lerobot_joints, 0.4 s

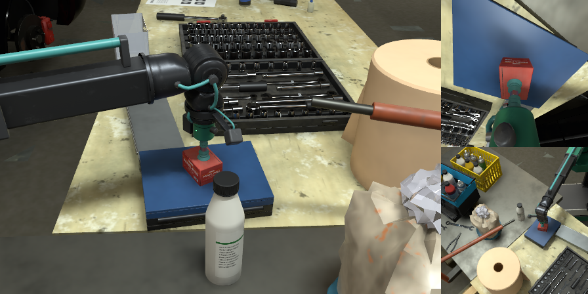R joints -63 92 200 200 3 -91 63, 440 790 92, -5 4 -100, -1 -100 -4, 40. Torso joints 606. Camera 957 237 618, -54 63 -55, 75 66 2
{"j1.pos": -63.0, "j2.pos": 91.9, "j3.pos": 199.6, "j4.pos": 199.6, "j5.pos": 3.4, "j6.pos": -91.0, "j7.pos": 63.3, "grip.pos": 100, "t1.pos": 606.2}

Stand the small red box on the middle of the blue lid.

{"j1.pos": -63.0, "j2.pos": 93.1, "j3.pos": 200.0, "j4.pos": 200.0, "j5.pos": 3.4, "j6.pos": -92.3, "j7.pos": 63.4, "grip.pos": 100, "t1.pos": 606.3}
